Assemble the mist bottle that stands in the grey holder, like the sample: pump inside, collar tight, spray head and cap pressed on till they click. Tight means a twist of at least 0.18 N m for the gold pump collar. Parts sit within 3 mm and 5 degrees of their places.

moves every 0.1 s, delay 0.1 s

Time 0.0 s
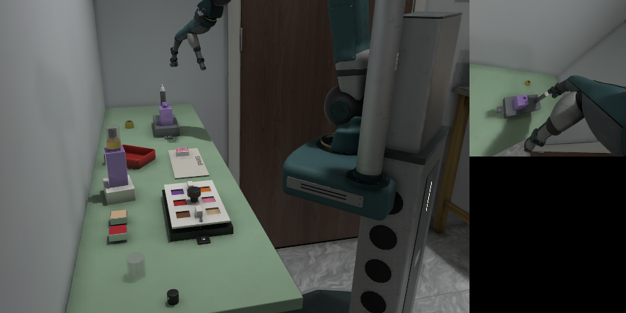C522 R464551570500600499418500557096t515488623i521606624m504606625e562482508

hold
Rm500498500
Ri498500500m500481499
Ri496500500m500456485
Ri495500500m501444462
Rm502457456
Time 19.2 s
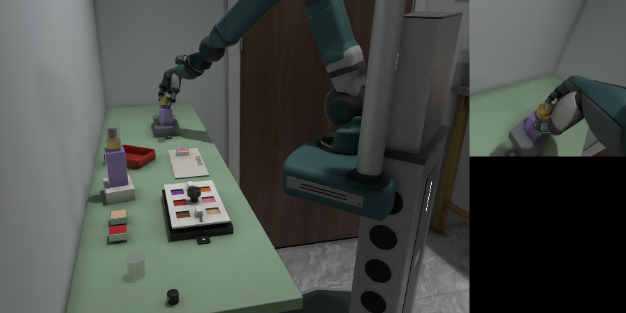C522 R445580572468594491438486577025t515519625i515575626m506543573e544487518

R492498497511460464500
R493498497508457465500m500500501
R494498496505455467500
R495499495502453469500
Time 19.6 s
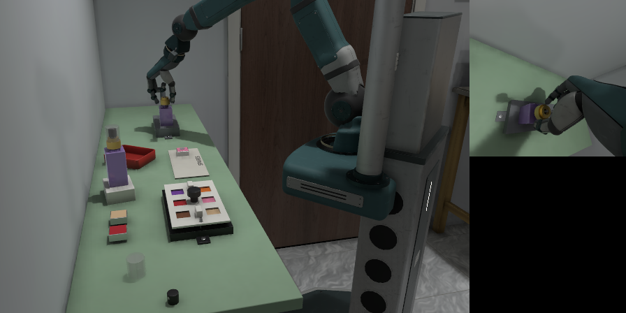C522 R444579572520598507406518529025t515519625i515575626m506543574e534492523

R496499495500452472500
R498499495498450476500
R501499495497448481500
R504499496498447487500
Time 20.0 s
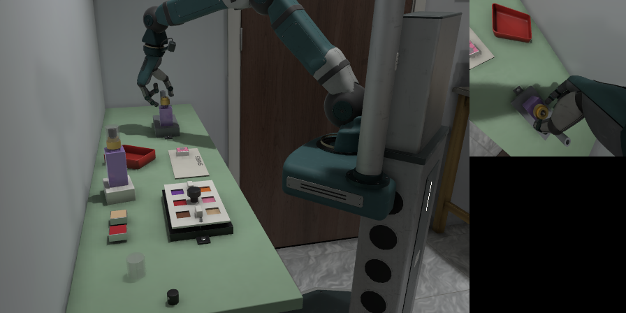C522 R443578572544584532422553467025t515519625i515575626m506543574e519503528

R505500496498446492500
R507500497499445496500
R507500498500444499500
R508499499500444500500
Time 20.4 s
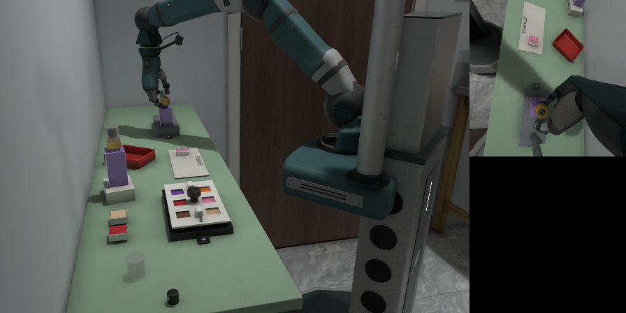C522 R444578571519580557475560424025t515519625i515575626m506543574e517504527

R508500501500444500500
R507500503500445500500
R506500504500447500500
R504500503500458499500
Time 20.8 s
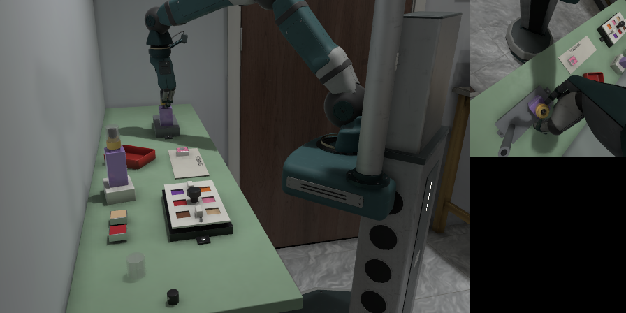C522 R445577571472580554537561429025t515519625i515575626m506543574e524498524

R502500502500472499500
R501500501500485500500
hold
hold
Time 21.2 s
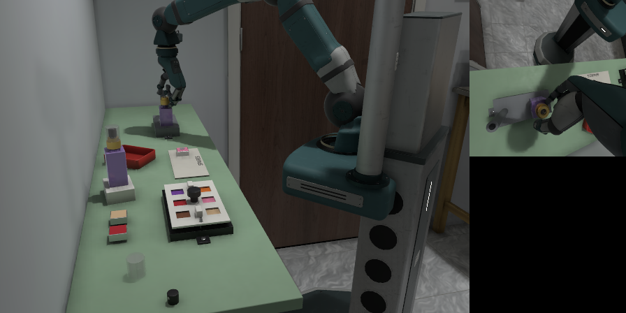C522 R445578571452580536564560453025t515519625i515575626m506543574e527496524

hold
R499502500500502500500t500506500i500493500
R499503500500503500500
R500503500i500493500
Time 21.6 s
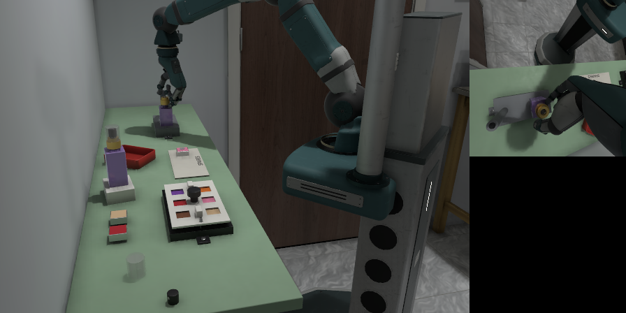C522 R445578571451580536564560453024t515520625i515574626m506543574e527496524

R501502500500502500500t500505500i500499500
Rt500501499i500496499
R500501500500503500500t501505499i501492498m500500499
R499501499500511500500t501507498i501489497m500500497
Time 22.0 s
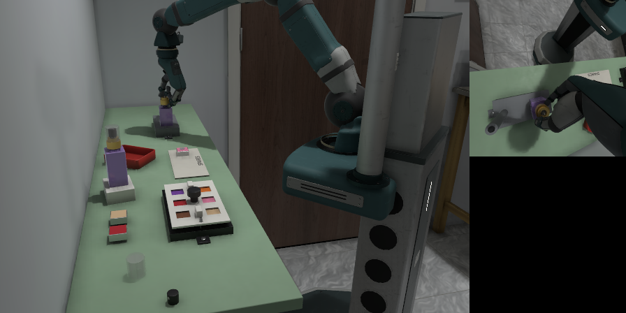C522 R446578571453580537563560451017t515525625i515570626m506543574e527497524

R498501498500522500500t501508498i501491498
R495501497500538500500m500500497
R493501497500551500500m500500497
R492501498500558500500m500500497
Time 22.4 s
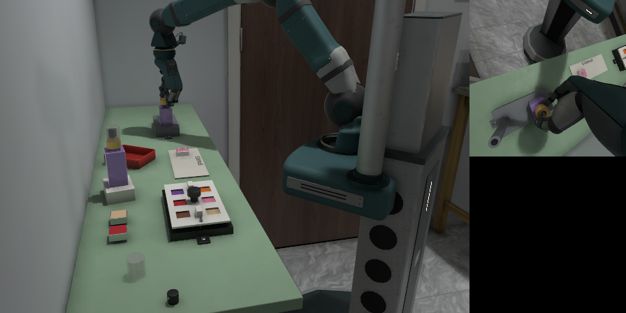C522 R445579571471580553538560430016t515524624i515567625m506543571e523499525

R492501499500560500500m500500497
R492501501500561500500
R492501503500560500500m500500497
R493501505500560500500
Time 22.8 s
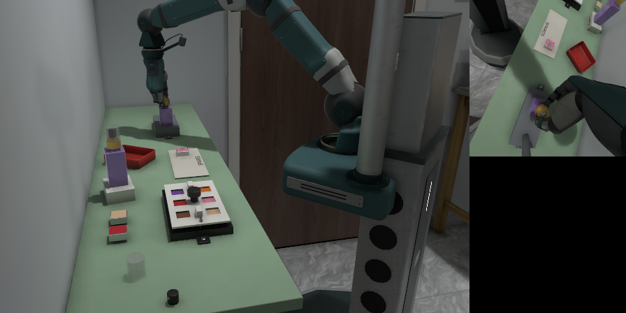C522 R444579571515580558480560423016t515525624i515567625m506543568e518504527

R494501507500560500500t501507499i500494499m500500497
R496501508500560501500
R498501508500560501500
R500501509500560500500t502507499i501495499m500501501
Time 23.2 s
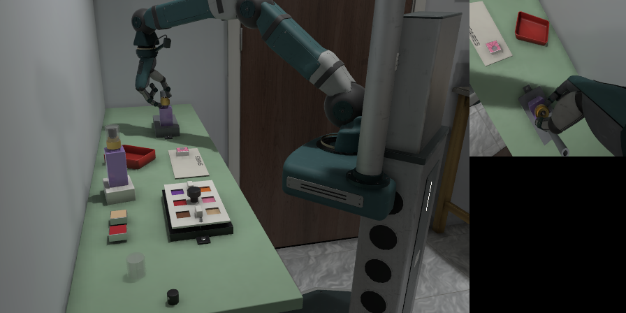C522 R443579571554580526429560465016t515524624i515567625m506543564e513511531

R501501509500560500500
R502501508500560500500
R505501507500560500500
R506501506500560500500
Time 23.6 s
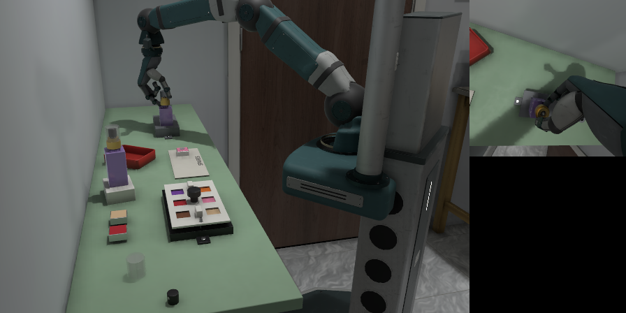C522 R443579573556580476427560531017t515524624i516567625m506544565e513512535

R507501505500560500500
R508501503500560500500
R508501502500560500500
R508501500500560500500
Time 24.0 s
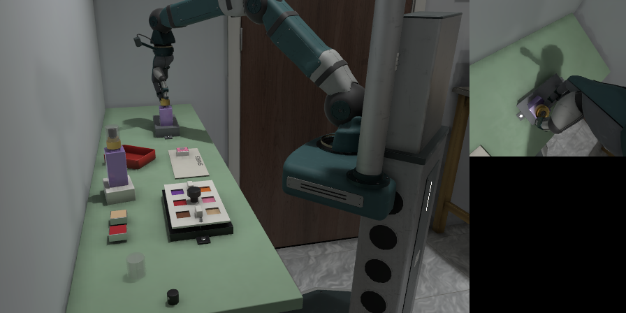C522 R444579574519580442476560576017t515524624i516567625m506544565e519507535

R508501498500559500500
R507501496500560500500
R506501494500560500500
R505501493500560500500
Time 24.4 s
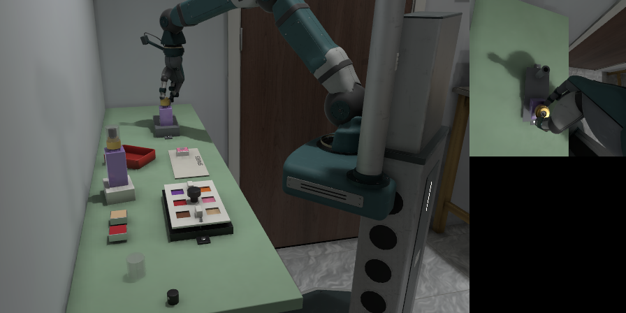C522 R446579574463580453549560563017t515524624i516567625m506544565e527499530

R503501493500560500500
R501501492500560500500
R500501492499557499500
R499501494499545499500
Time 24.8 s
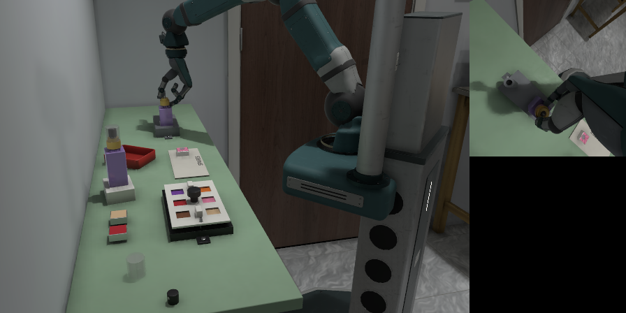C522 R446579572440579491578561513016t515525624i516567625m506544565e529496526

R498502496500531500500
R499501498500516500500
R499501500
Rt503507499i500495499
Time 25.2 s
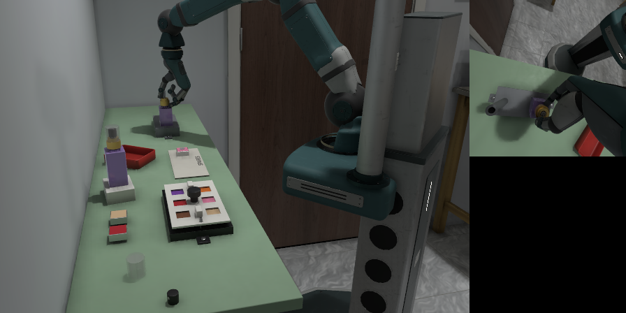C522 R446579572443580520575561474016t515525624i516567625m506544565e528496525

hold
Rt502505499i500496499
R499501501500498500500t500502500i500499500
R499500501500497500500t499499500i500501500
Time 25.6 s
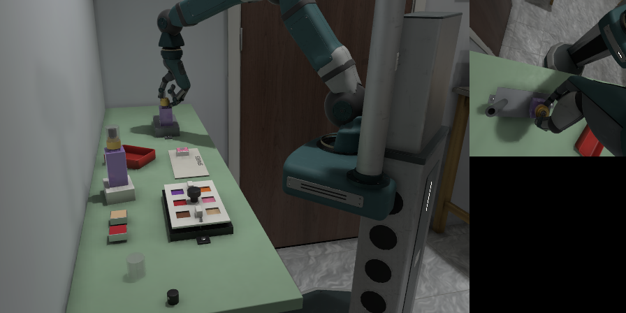C522 R446579572443580520575560474016t515525624i515567625m506544565e528496525

R499498501t499497500i500503500
R499496501500496500500t500495500i501505500
R500495502500488500500
R501496503500478500500
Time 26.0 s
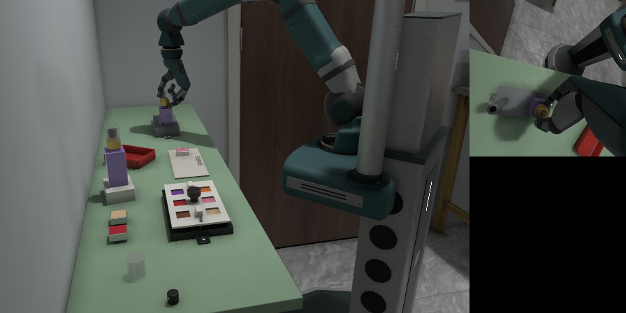C522 R446578572442580517576560477021t515522624i515571625m506544565e528496525

R500498505500462500500i500502500m500499503
R499499507500448500500m500499505
R498500508500441500500i499501500m500500506
R497500508500439500500m500500505
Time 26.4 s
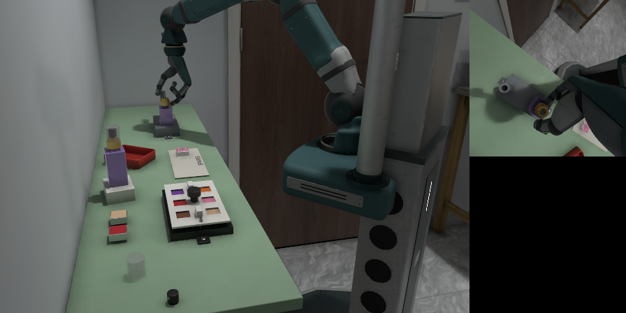C522 R446577573441580487578560517024t515519624i516574625m506543568e529496527

R495500506500439501500m500500504
R493500504501439501500
R493500503503440503500
R493500501504440504500
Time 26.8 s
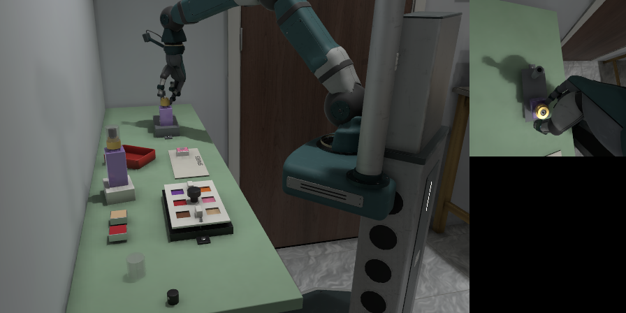C522 R445577574472580447537560571025t515519624i515574625m506543573e525500532

R494501499507440505500
R494501497509440506500
R495501495512441506500
R496501494514441505500
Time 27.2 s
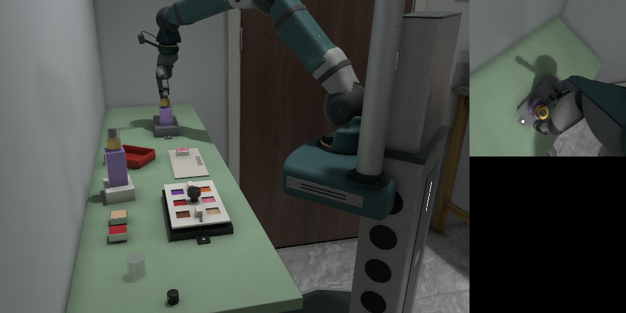C522 R444578573519586452457551574025t515519624i515574625m506543574e524501531

R497501493516442504500
R499502492518443503500
R500501491520443503500
R502501491521443501500
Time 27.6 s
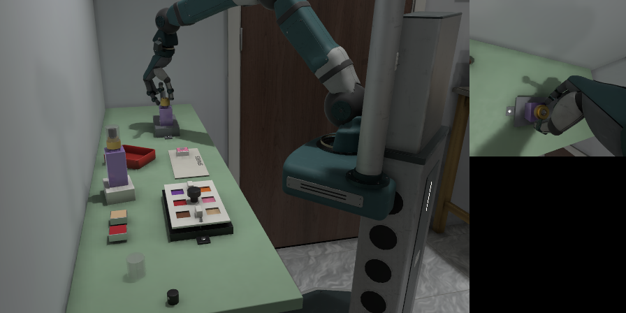C522 R444579573536593492413536533025t515519624i515574625m506543574e526498528

R503500492522444499500
R503500492523445497500
R504499493524445495500
R504499494523447493500
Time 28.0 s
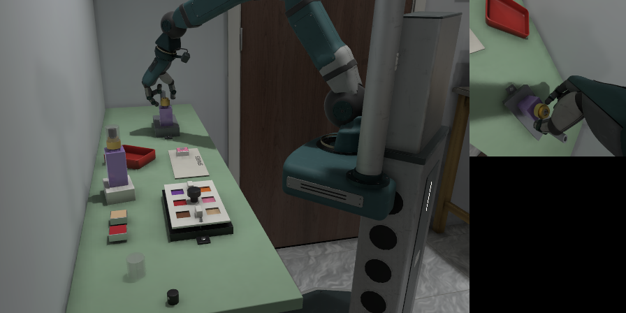C522 R444579571520587546412536470025t515519624i515574625m506543574e532493522

R504499496518458493500
R503499498512472494500
R502500500506486497500
R500500500502495499500
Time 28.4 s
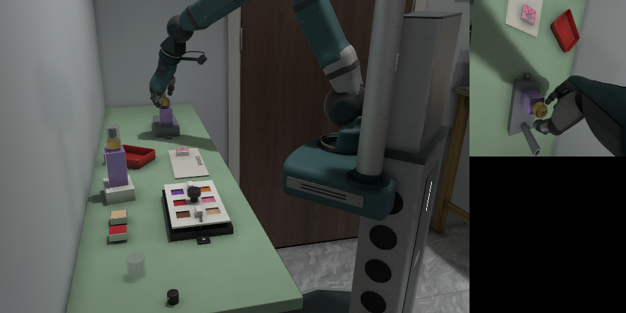C522 R444578571490570571445556438025t515519624i515574625m506543574e536490518

hold
hold
R501502501499501499500t500505500i500495500
R501504502498502498500
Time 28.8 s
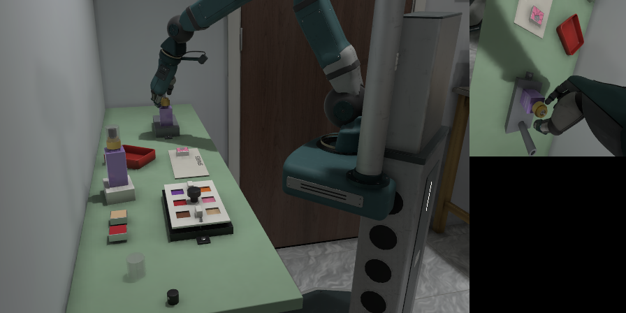C522 R444578571488569572448557436025t515519624i515574625m506543574e536490518

R500504501t500505500i500495500
R499503500499501499500t500504500i500499500
Rt500504500i500501500
R499501501498501498500t500501500i500498500
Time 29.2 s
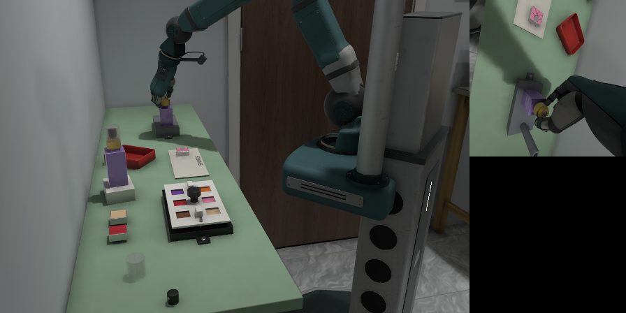C522 R444579571491570571448557436017t515524625i515569625m506543574e535491519

R498500501494505492500t501504499i501494499m500500499
R496500502489513487500t501508498i501490498m500500497
R493500504483528483500t501509498
R493500506482542482500t501510498m500500497
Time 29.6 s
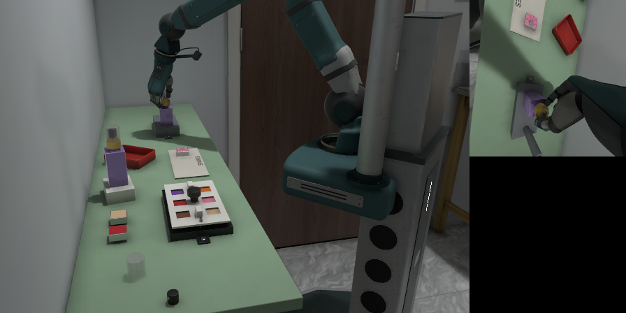C522 R444579571503576565449557436016t515525624i516567625m506543573e530494521

R493501508485552487500m500500497
R495501508491558494500t502507498i500496499m500500497
R498501508495560498500m500500497
R500501509496560499500
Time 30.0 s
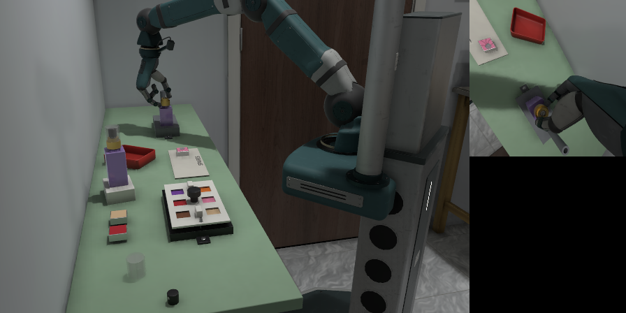C522 R443579572550582527424557468015t514525624i516566625m506543569e516507530

R501501509497560500500
R502502508498560501500
R504502507498560501500
R506501506498560502500
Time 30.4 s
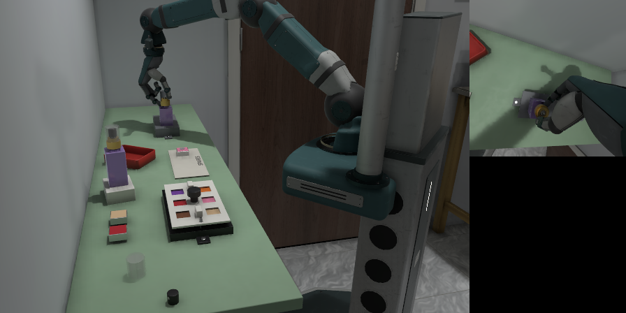C522 R443579573553582477425557534015t514526624i515567625m506543567e515510534

R507501505499560502500
R508501503499560503500
R508502501499560505500
R508502499500559508500
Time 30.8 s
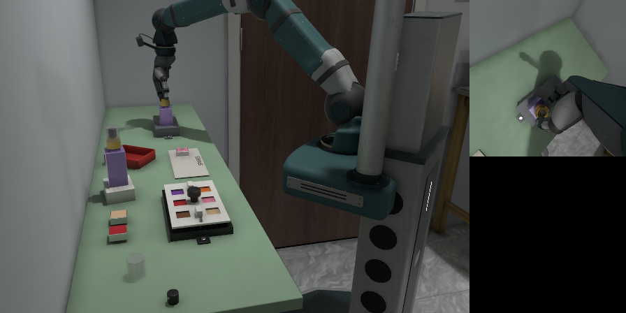C522 R444579574514582444474557578015t514526624i515566625m506543567e521504534

R509502497503555517500
R509503496505548526500
R509502495507533527500
R506503497506518522500
